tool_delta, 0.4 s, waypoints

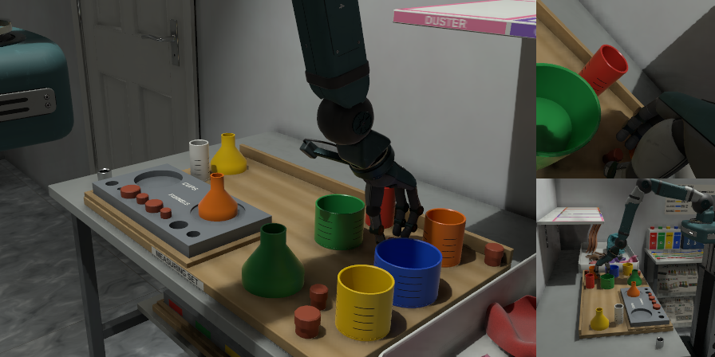R 196 418 828, 5 100 -7, 80 0 60, 28, tips 15 25 124, 21 69 125, 4 69 125. Base. Camera 477, 0 37 93, 100 -1 0

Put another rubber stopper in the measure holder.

R501500508500500500498t500501500i500498500m500498500 B500500500
